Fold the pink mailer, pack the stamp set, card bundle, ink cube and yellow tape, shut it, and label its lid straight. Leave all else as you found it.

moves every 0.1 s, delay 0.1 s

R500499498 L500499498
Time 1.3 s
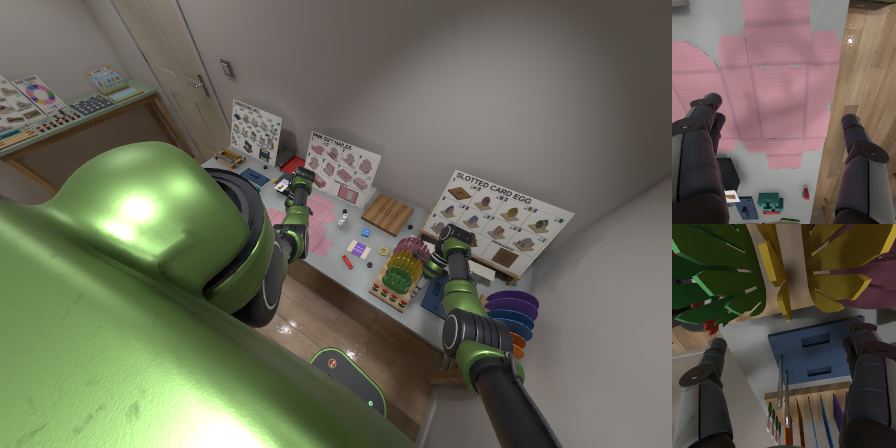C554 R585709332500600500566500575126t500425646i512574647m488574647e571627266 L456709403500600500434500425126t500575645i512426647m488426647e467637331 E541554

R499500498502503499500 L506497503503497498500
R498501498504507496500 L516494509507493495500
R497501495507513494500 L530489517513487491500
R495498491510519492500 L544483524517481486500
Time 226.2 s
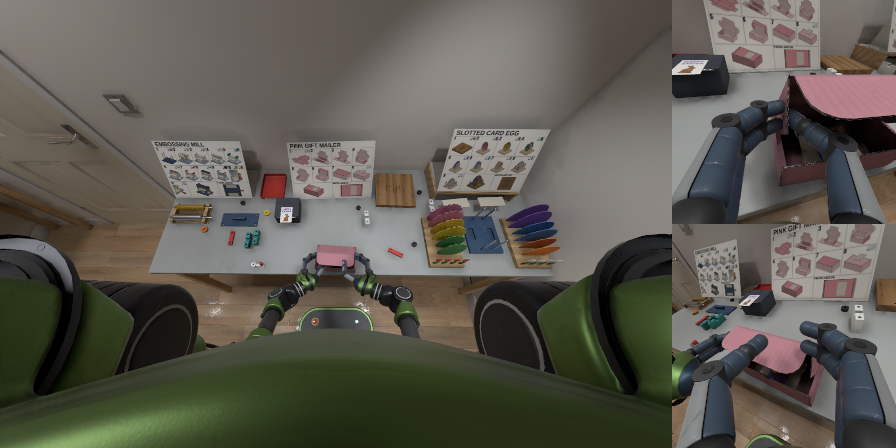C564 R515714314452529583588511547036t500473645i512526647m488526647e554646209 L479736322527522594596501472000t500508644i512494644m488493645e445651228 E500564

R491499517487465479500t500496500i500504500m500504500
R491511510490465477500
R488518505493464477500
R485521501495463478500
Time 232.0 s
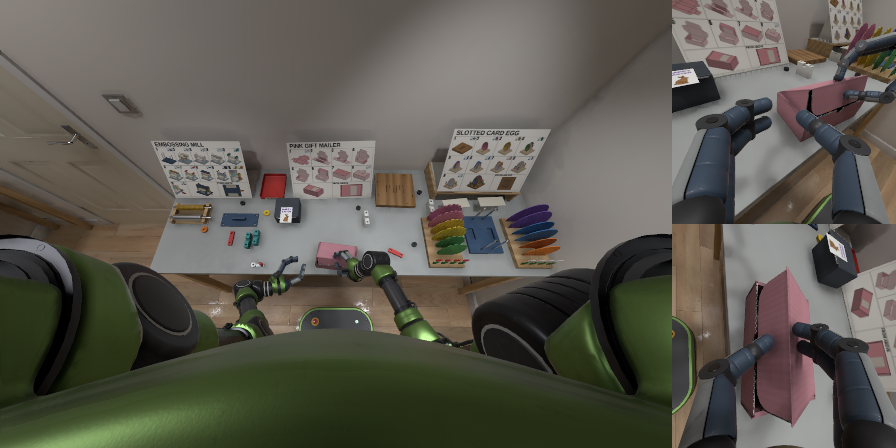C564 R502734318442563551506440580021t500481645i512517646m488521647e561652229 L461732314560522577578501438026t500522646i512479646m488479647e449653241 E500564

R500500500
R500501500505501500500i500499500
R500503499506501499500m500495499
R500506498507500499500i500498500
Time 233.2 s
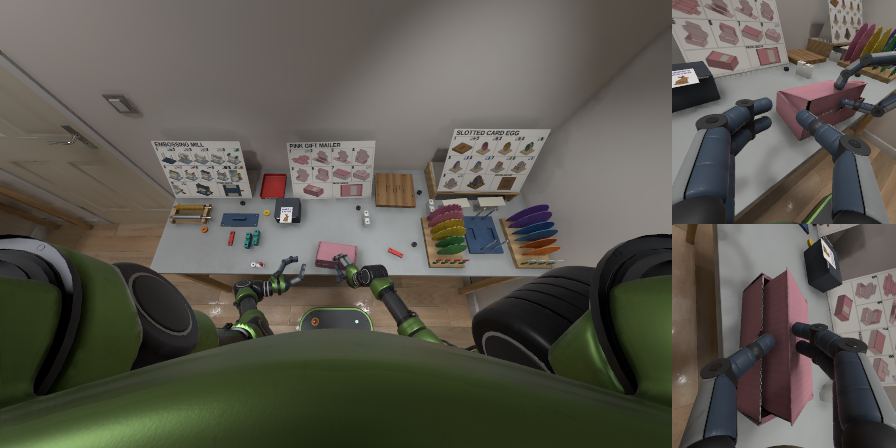C564 R501738316444553564504425566020t500481645i512517646m488520646e565651226 L461732314560522577578501438026t500522646i512479646m488479647e449653241 E500564

hold
Rt500501500
Rt500502500
R500500500496502500500t500501500m500499500
R499500500489504500500t500499500m500501500
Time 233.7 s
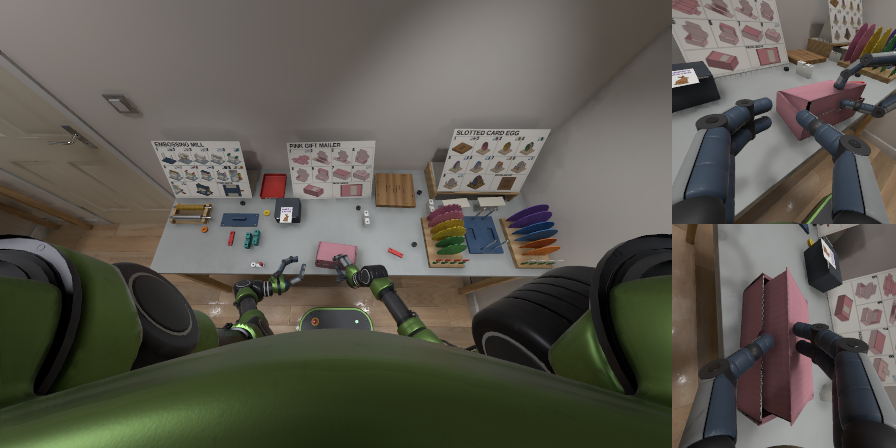C564 R501738316444553563504425566021t500480645i512518646m488520647e565651226 L461732314560522577578501438026t500522646i512479646m488479647e449653241 E500564

R498500499483505500500t500498500i500502500m500501500
R498501498480503501500t500499500i500499500m500499500
R499502496479502502500t500499500i500501500m500500499
R499503495479500502500t500496500i500504500m500503500
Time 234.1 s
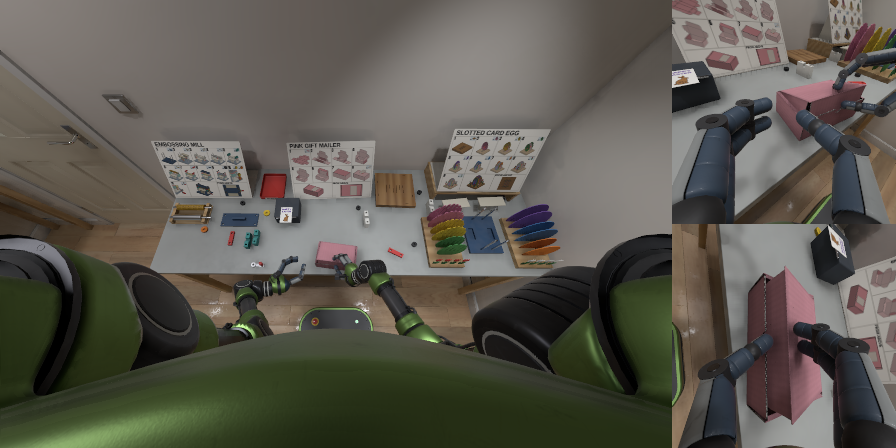C564 R501738316447562557507436577024t500479645i512518646m488522647e563651228 L461732314560522577578501438026t500522646i512479646m488479647e449653241 E500564

R499504493479500502500t500492500i500510500m500508499
R500506494480500502500t500492500i500510500m500508499
R500507495483500502500
R501508498486500501500 L500500499
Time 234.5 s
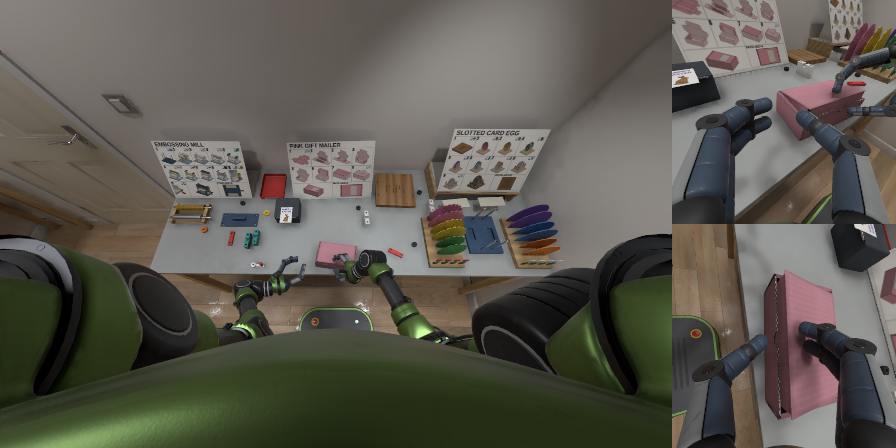C564 R501740314445573542509456589038t500472645i512526646m488530647e560652234 L461732314560522577578501438026t500522646i512479646m488479647e449653240 E500564

R500506499
R500504499495500500500m500499500
Rm500498500
Rm500497500 L500499499
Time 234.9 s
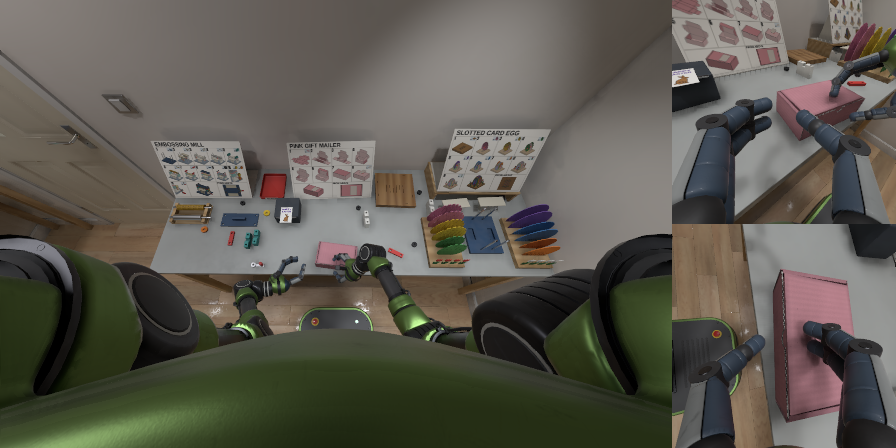C564 R501742313445577532510467594044t500470645i512529646m488533646e557653239 L461732313560522577578501438026t500522646i512479646m488479647e449653240 E500564

Rm500496500
hold
Rm500495500
Rm500495500
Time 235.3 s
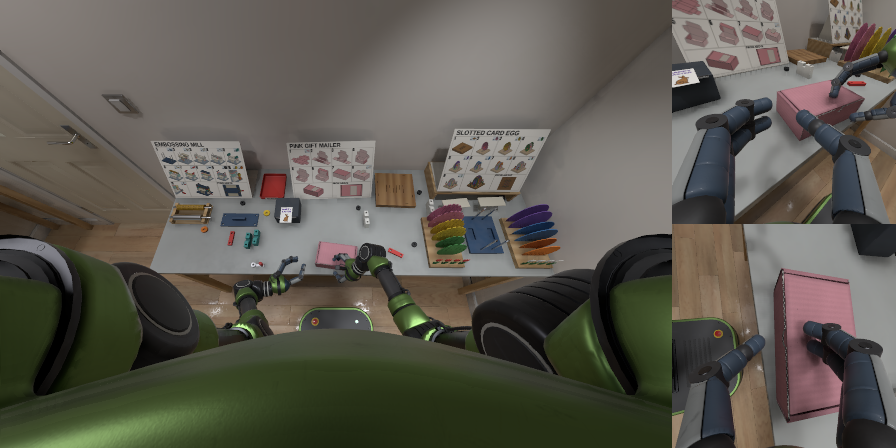C564 R501742313445577532510468594043t500470645i512529646m488532646e557653240 L461732314560522577578501438026t500522646i512479646m488479647e449653241 E500564

Rm500494500
hold
R500502499
R500503499
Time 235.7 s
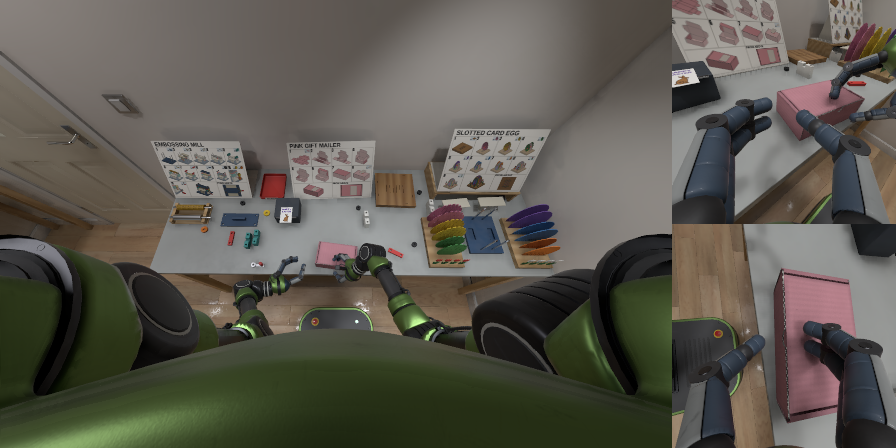C564 R501742313445577532510468594042t500470645i512529646m488529647e557653240 L461732313560522577578501438026t500522646i512479646m488479647e449653240 E500564

R500504498
R500504498
R500504497
R500499499500500500500
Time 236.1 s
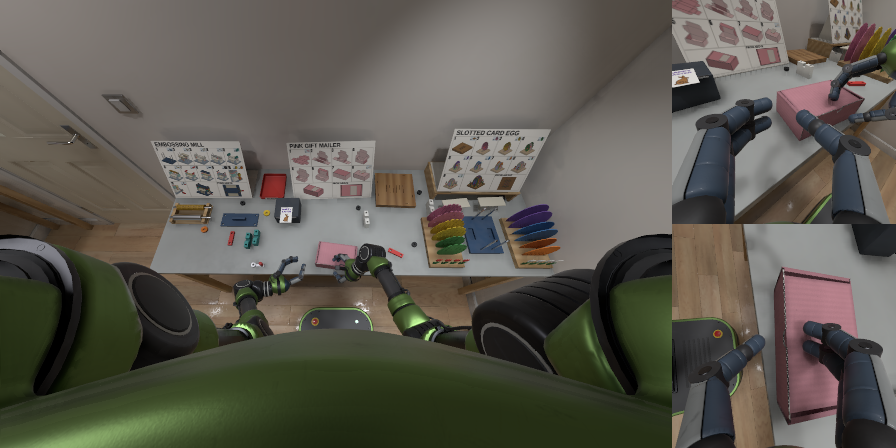C564 R501743313445577532510467594041t500470645i512529646m488528646e557653240 L461732314560522577578501438026t500522646i512479646m488479647e449653241 E500564

hold
Rm500497500
hold
hold
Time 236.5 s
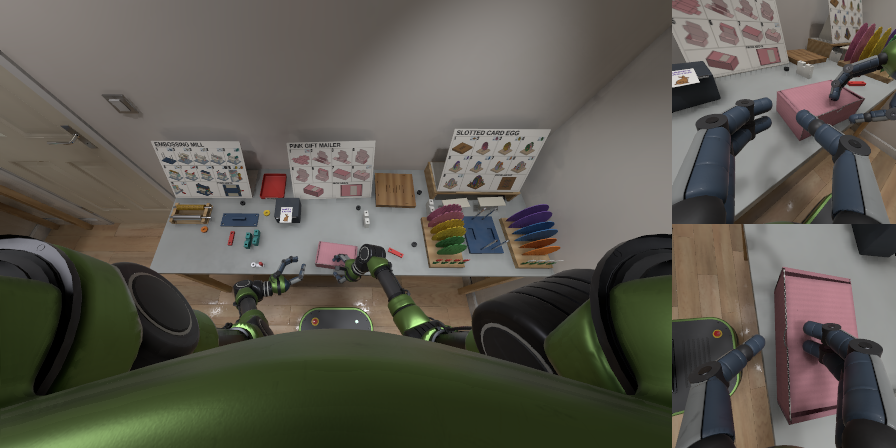C564 R501743313445577532510467594041t500470645i512529646m488528647e557653240 L461732314560522577578501438026t500522646i512479646m488479647e449653241 E500564

Rm500499500
R501498498m500499500 L500500500501500501500t500503500i500497500m500496500
R502490498t500503499i500498500m500497499 L497502505503500505500
R504481499499500500500t500506499i500496500m500495499 L493504511507499510500i500497500m500497500
R506478503497505501500t500508498i500494499m500494498 L488507519512499516500
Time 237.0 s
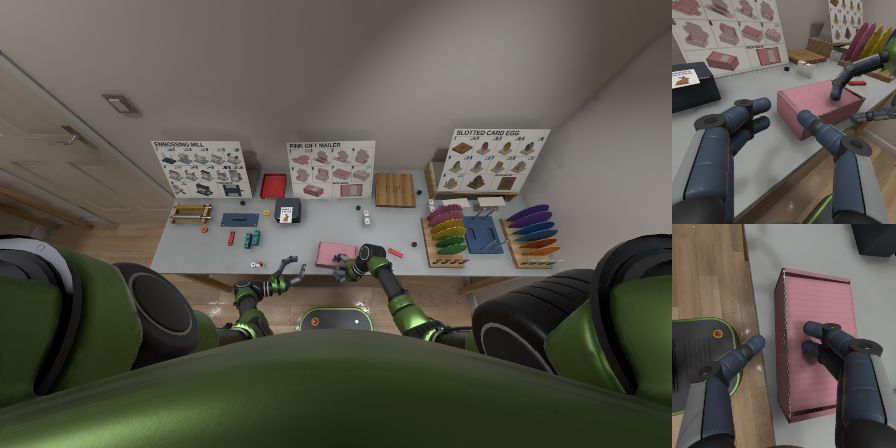C564 R501742313445577532510468594040t500471645i512529646m488526646e557653239 L461732314560522577578503438030t500524646i512477646m488477647e449653241 E500564

R507481509495511502500t500504501i500495501m500494501 L486510524516499522500
R510484515491521504500t500509502i500489501m500492501 L483511529519500526500
R513485520487529506500t500499501i500499500m500501501 L480510531520500529500
R517484522483535508500t500505499i500495499m500496499 L478508533520501530500
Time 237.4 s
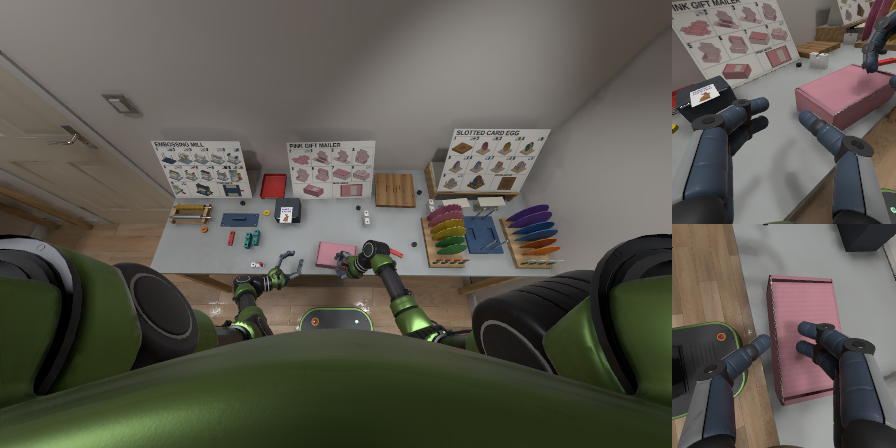C564 R503736315447578534520473594025t500478645i512522647m488519646e558653237 L456735321555522581576529441032t500525646i512476647m488475647e447653242 E500564

R519483523481538509500t500505500i500495500m500495500 L478506531520502530500
R520485523481539509500t500504500i500496500m500496500 L479504530520504530500
R521488523481539509500t500503500i500496500m500496500 L481503529520504530500
R521491522481539509500i500499500m500499500 L482501530519505530500
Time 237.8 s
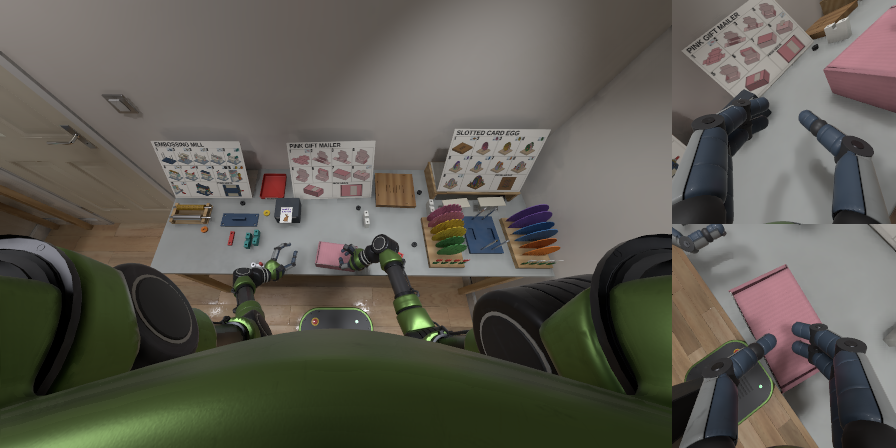C564 R509731323455581538558494581015t500484645i512516647m488515646e557653237 L449738332550520585558565451032t500525646i512475647m488475647e445653245 E500564

R522492521481539509500t500504499i500497499m500497499 L483500530519505530500
R521494520481539509500t500501500i500499500m500499500 L481499533519506532500
R520495520481539509500t500503499i500497499m500497499 L481499536519507532500
R518495519481538511500t500499500i500501500m500501500 L484500538515506528500
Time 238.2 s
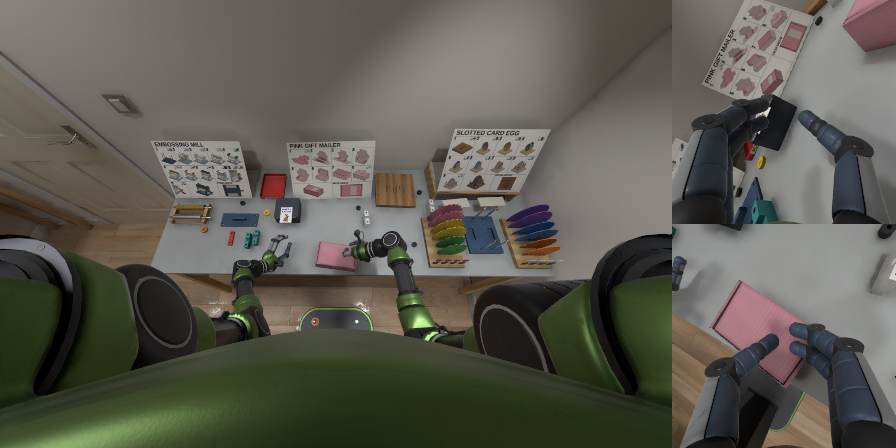C564 R516728330464585538587516547010t500486645i512514646m488513646e556653237 L443738342549517586529589466032t500525646i512475647m488475647e443653248 E500564

R517495518481537512500t500503499i500498499m500498499 L489502538511504520500
R514494514483532511500t500499501i500501501m500501501 L495503533506502512500
R511494510486526510500t500502500i500498500m500498500 L498504526
R507495506492516506500t500505498i500496499m500496499 L500503515
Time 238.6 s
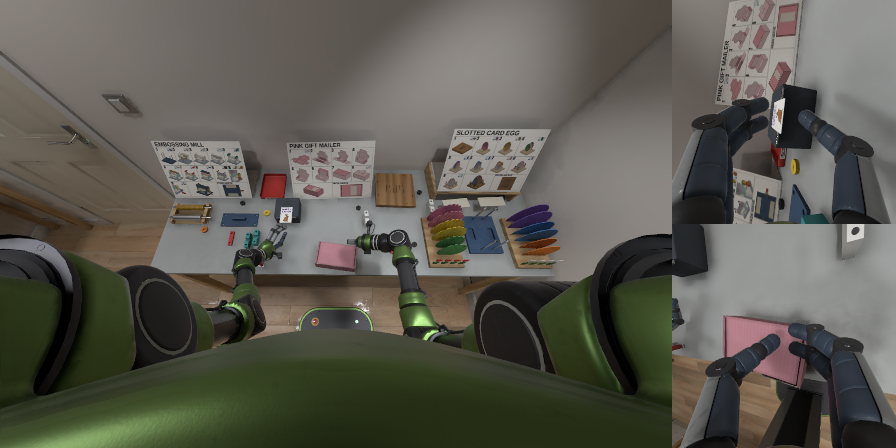C564 R522727336468589533594533503008t500487644i512513646m488512646e555653238 L438739355549517585503598479032t500525646i512475647m488475647e439652255 E500564

Rt500499501i500499501m500501501
R501498500499503501500i500501501m500502501
hold
hold
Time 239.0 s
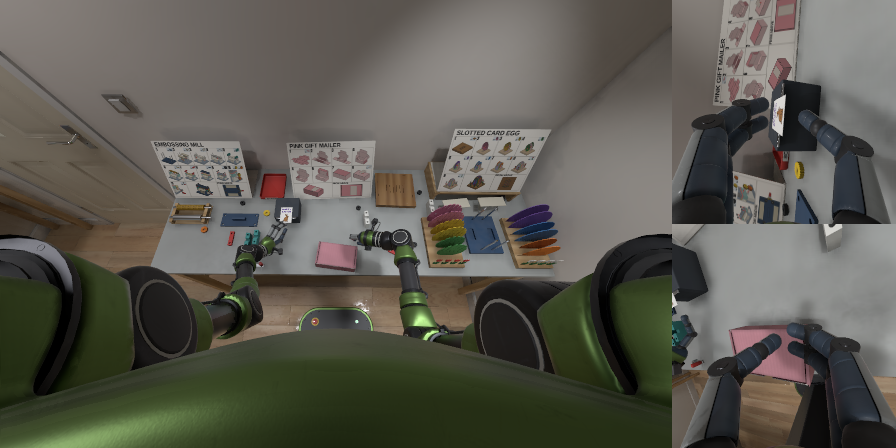C564 R524726338467589531592538487007t500488645i512512647m488512646e555653237 L438740359549518585501598479032t500525646i512475647m488475647e438651259 E500564

hold
L500501507
L500503514
L500504520
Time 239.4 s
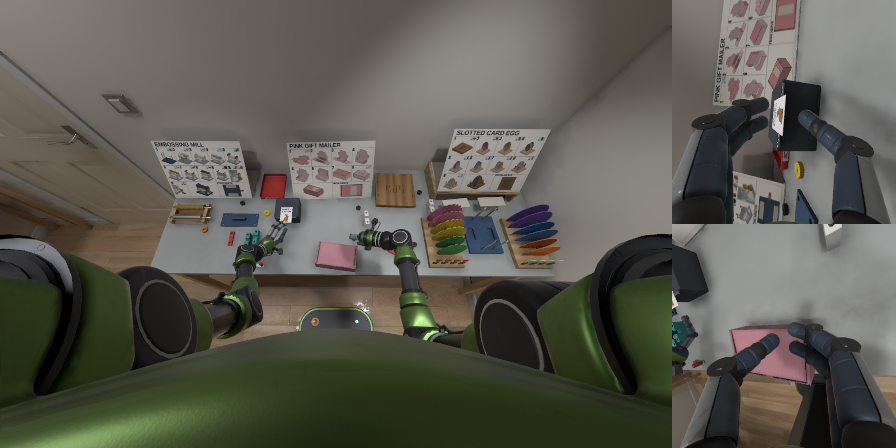C564 R524726338467589531591538487009t500486646i512513647m488512647e555653237 L438740359549518585501598479032t500525646i512475647m488475647e438651260 E500564

L500504521
L500503518
L500501513
hold
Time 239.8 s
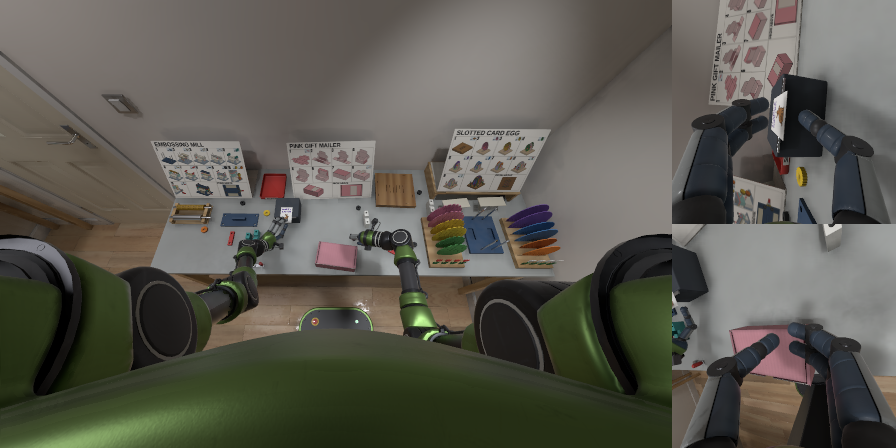C564 R524726338467589531591538487009t500486646i512513647m488512647e555653237 L438741366549518585501598479032t500525646i512475647m488475647e434649270 E500564

hold
hold
Lt500495500i500504500m500505500
Lt500494500i500505500
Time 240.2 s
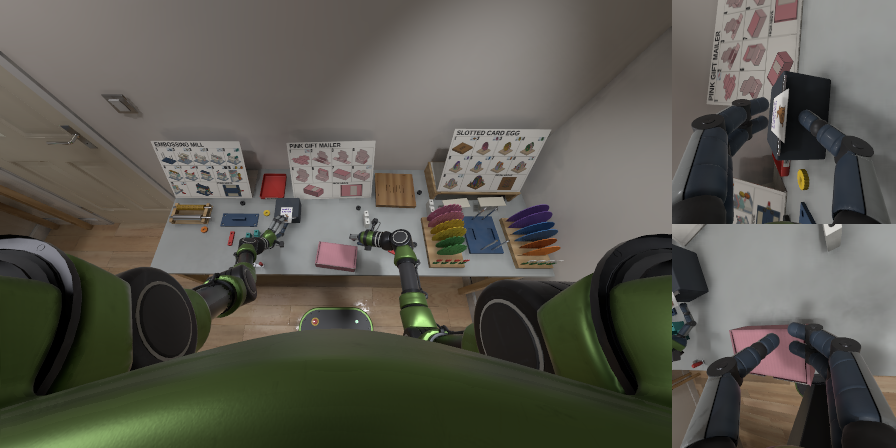C564 R524726338467589531591538487009t500486646i512513647m488512647e555653237 L438742368549518585501598479032t500525646i512475647m488475647e433648273 E500564

Lt500494500i500505500m500506500
Lt500499500i500502500m500501500
Lt500496498i500503499m500504499
Lt500499500i500502500m500502500
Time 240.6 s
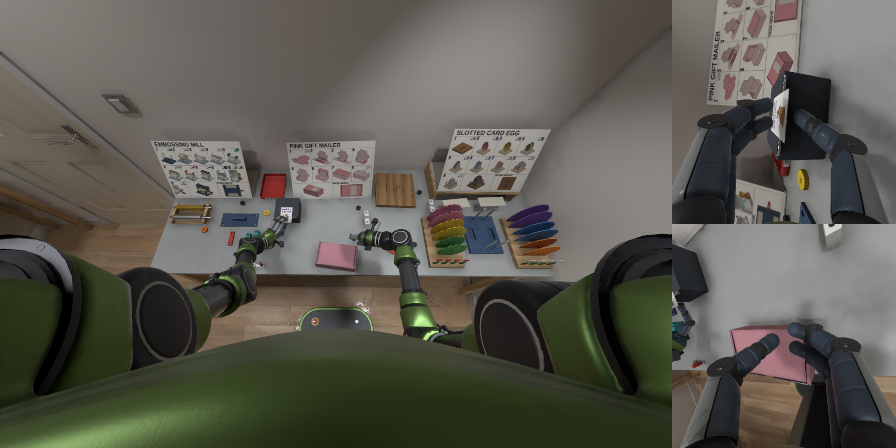C564 R524726338467589531591538487009t500486646i512513647m488512647e555653237 L438742368549518585501598479019t500518645i512481646m488482646e433648273 E500564

Lt500497499m500502499
Lt500498500i500502500m500503500
Lt500496500i500504500m500505500
Li500504500
Lt500497500i500504500m500504500
Lt500501500i500501500m500501500
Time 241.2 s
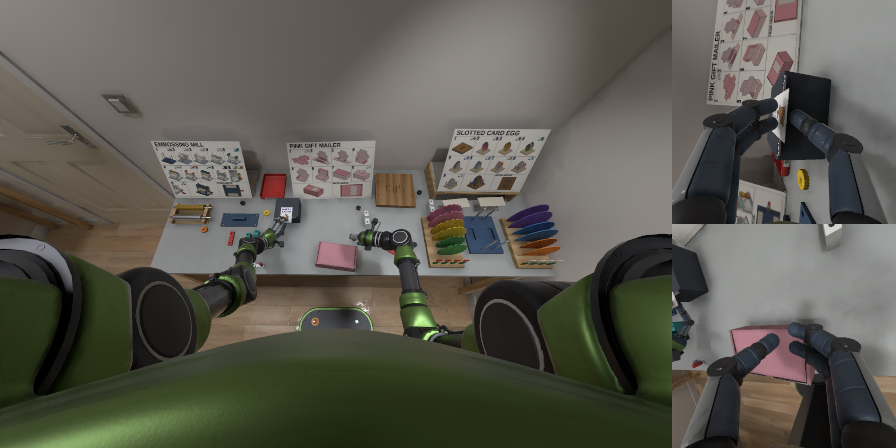C564 R524726338467589531591538487009t500486646i512513647m488512647e555653237 L438742368549518585501598479011t500514645i512485646m488487646e433648273 E500564

Lt500497499i500502499m500503499
Lt500499500i500502500m500501500
Li500501500m500501500
Lt500496499i500503499m500503499
Lt500498501i500502501m500502501
Lt500497501i500503501m500504501
Lt500497501i500503501m500504501
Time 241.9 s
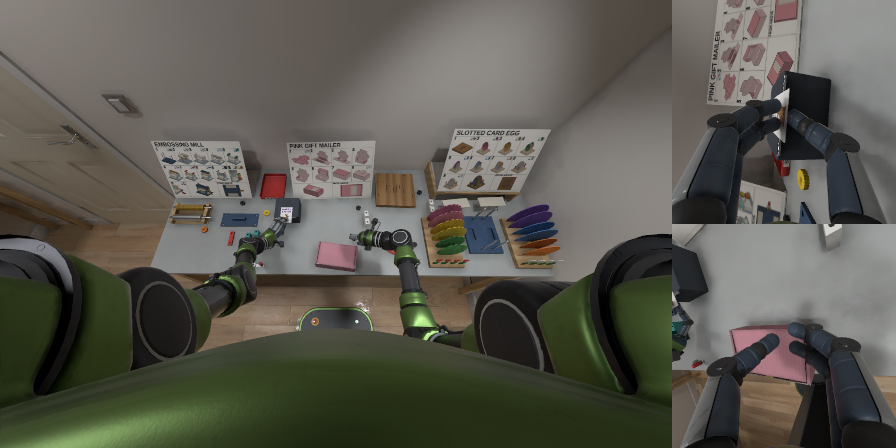C564 R524726338467589531591538487009t500486646i512513647m488512647e555653237 L438742368549518585501598479003t500510644i512489646m488490646e433648273 E500564

Lt500495500i500505500m500503500
Lt500499500i500503500m500502499
Lt500497499i500502499m500505498
Lt500495497i500504498m500508497
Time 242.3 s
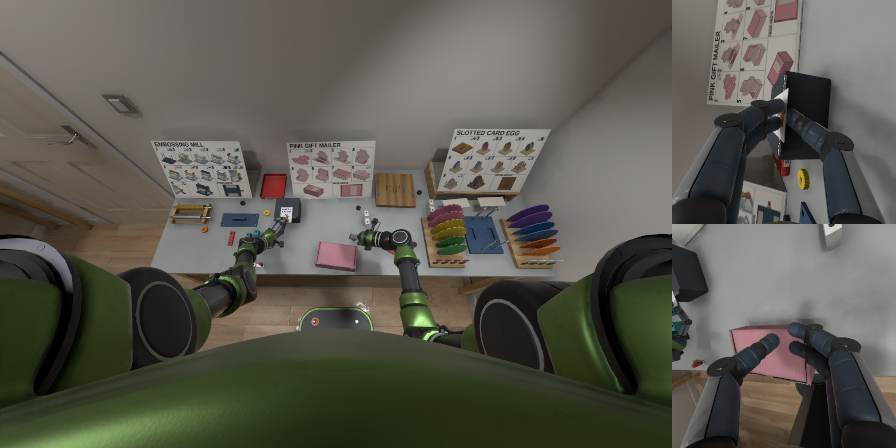C564 R524726338467589531591538487009t500486646i512513647m488512647e555653237 L438741368549518585501598479000t500508646i512493647m488491648e433648273 E500564

Lt500492496i500505497m500509496
hold
Lm500509496
Lt500494497
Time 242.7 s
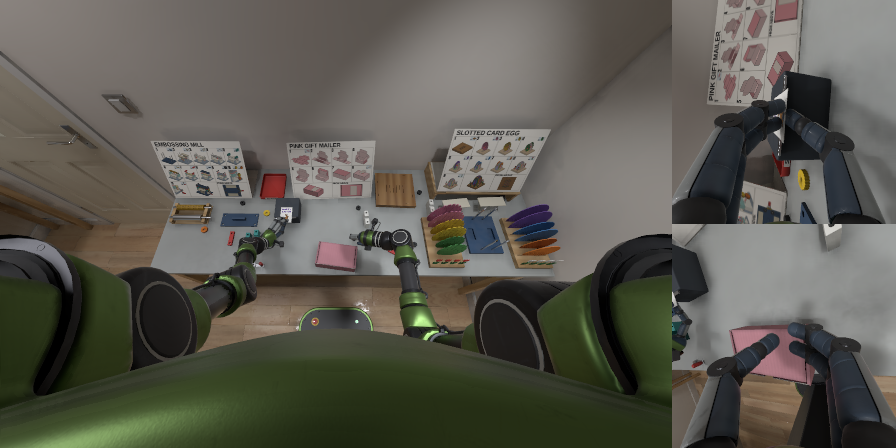C564 R524726338467589531591538487009t500486646i512513647m488512647e555653237 L438741368549518585501598479000t500507645i512494646m488492647e433648273 E500564

L500498499
L500496498
L500492497
L501488496
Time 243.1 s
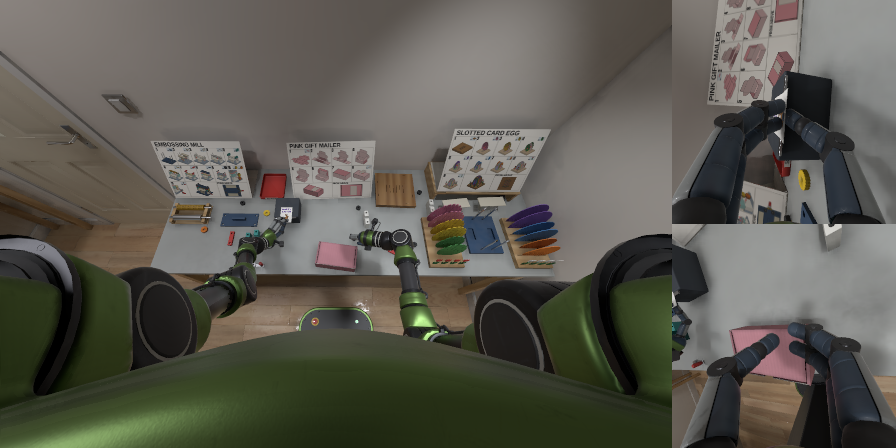C564 R524726338467589531591538487009t500486646i512513647m488512647e555653237 L438741368549518585501598479000t500507645i512493646m488493647e433648272 E500564

L501483493
L500478490
L500474488
L501472487501500500500
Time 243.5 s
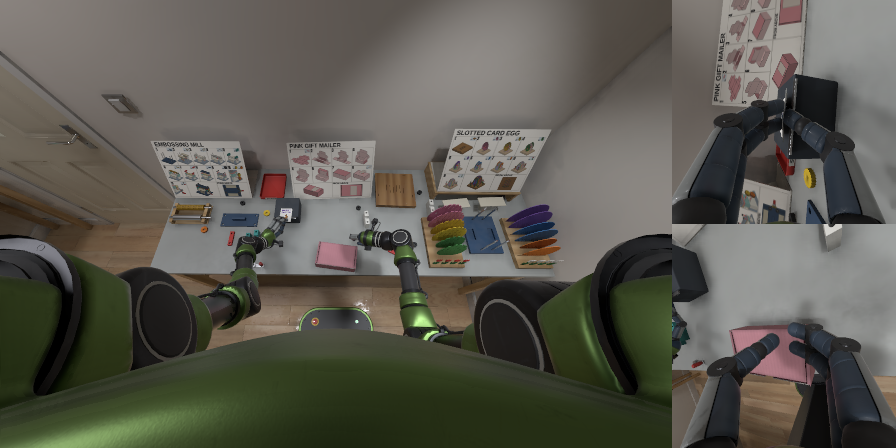C564 R524726338467589531591538487009t500486646i512513647m488512647e555653237 L438737366549518585500598479000t500507645i512493646m488494646e437651264 E500564

L501469486
L500467486
L499471489
L499481493
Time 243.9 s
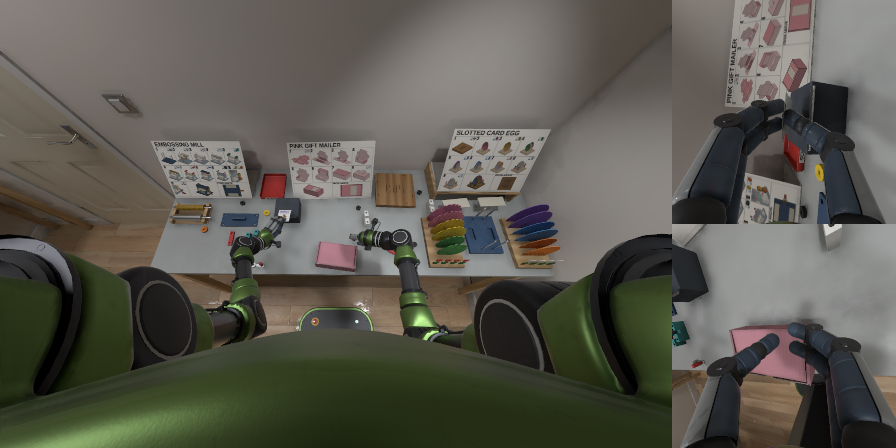C564 R524726338467589531591538487009t500486646i512513647m488512647e555653237 L438727362549518585500598479000t500507645i512493646m488494646e441653252 E500564

hold
hold
L500499499
hold
